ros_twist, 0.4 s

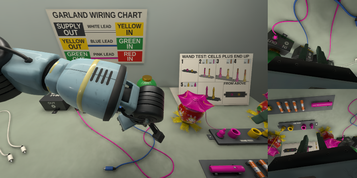R 427 -379 1022, 26 5 -97, -18 98 0, 30. L 496 18 916, 43 26 -87, -53 85 -1, 30. Base. Camera 220 0 1272, 82 0 -58, 0 -100 0

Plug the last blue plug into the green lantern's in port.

right_twist: {linear: {x: 0.000, y: 0.000, z: 0.000}, angular: {x: 0.00, y: 0.00, z: 0.00}}
right_gripper: {position: 0.030}
left_twist: {linear: {x: -0.157, y: 0.081, z: -0.027}, angular: {x: 0.00, y: 0.00, z: 1.23}}
left_gripper: {position: 0.030}
cmd_vel: {linear: {x: 0.000, y: 0.000}, angular: {z: 0.000}}
